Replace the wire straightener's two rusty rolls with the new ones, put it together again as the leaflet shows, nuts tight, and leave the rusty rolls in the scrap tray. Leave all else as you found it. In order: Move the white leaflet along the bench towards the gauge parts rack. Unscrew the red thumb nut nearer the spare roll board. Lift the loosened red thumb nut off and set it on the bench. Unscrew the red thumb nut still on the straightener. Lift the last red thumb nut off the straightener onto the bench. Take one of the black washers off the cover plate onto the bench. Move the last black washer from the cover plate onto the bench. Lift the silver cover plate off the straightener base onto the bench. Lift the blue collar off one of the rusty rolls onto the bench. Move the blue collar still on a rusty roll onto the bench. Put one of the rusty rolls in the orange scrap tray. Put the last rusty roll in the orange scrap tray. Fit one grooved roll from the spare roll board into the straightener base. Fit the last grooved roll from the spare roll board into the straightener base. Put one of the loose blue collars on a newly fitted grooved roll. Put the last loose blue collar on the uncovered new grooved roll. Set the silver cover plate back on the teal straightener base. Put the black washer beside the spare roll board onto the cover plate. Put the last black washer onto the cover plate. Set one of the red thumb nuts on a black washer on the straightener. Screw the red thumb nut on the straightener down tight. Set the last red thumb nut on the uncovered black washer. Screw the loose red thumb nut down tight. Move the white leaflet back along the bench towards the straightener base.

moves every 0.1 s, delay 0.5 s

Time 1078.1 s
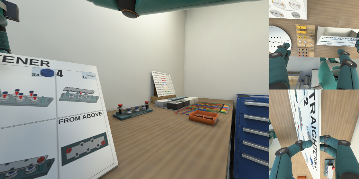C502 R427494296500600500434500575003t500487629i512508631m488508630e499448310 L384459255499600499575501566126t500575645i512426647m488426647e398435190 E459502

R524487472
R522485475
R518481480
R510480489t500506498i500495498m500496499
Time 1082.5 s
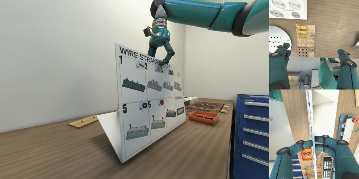C502 R524485349500600500434500575000t500489630i512505631m488505630e590453325 L384459255499600499575501566126t500575645i512426647m488426647e398435190 E459502

R484510518
R486510516
R489508512
R492506509
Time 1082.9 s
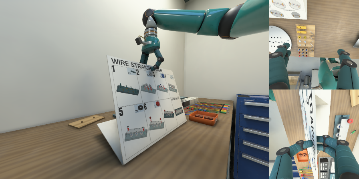C502 R515489358500600500434500575000t500489629i512506632m488506631e581453330 L384459255499600499575501566126t500575645i512426647m488426647e398435190 E459502

R496503505t500506498i500491494
hold
R500500500
hold
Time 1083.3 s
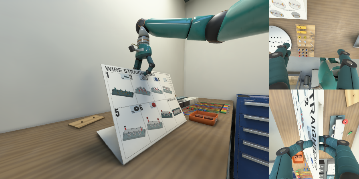C502 R509493365501600500434500575002t500489629i512507632m488507632e573455333 L384459255499600499575501566126t500575645i512426647m488426647e398435190 E459502

R500501500t500505498i500493495m500494496
Rt500502500i500497499m500498499
R500500500t500499500i500501500m500501500
Rt500497500i500502500m500502500
Rt500496500i500503499m500503499
